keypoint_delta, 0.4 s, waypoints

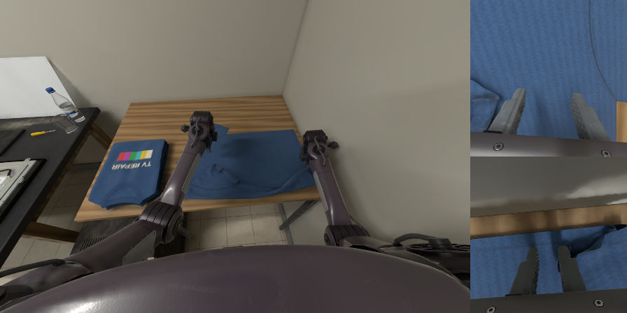R 361 658 418, 25 97 2, 9 -1 -100, 22. L -125 599 501, -2 97 23, 15 -23 96, 52. Base. Head -5 54. Camera 691, 0 81 58, 100 0 0

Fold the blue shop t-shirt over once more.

R500500500 L536518452525520450482492459 B500500500
